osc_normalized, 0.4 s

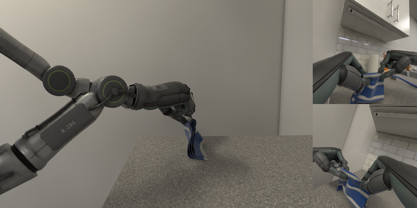R 583 -267 118, 63 3 -78, 72 -40 56, 0, tips 17 45 149, 20 62 150, 8 54 74, -12 51 66, -26 50 60. L 638 -207 110, -38 -80 -47, -51 61 -61, 0, tips 18 -45 149, 20 -62 150, 7 -53 75, -12 -51 67, -26 -50 61. Camera 68 -789 309, 61 77 -20, 78 -63 -5

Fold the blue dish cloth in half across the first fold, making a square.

[-0.085, 0.054, -0.071, 0.010, -0.068, 0.106, 1.00, 0.000, 0.000, 0.000, 0.000, 0.000, 0.000, 0.000, 0.000, 0.000, 0.000, 0.000, 0.000, 0.000, 0.000, 0.000, -0.087, 0.053, -0.067, -0.064, -0.068, -0.035, 0.99, 0.000, 0.000, 0.000, 0.000, 0.000, 0.000, 0.000, 0.000, 0.000, 0.000, 0.000, 0.000, 0.000, 0.000, 0.000]
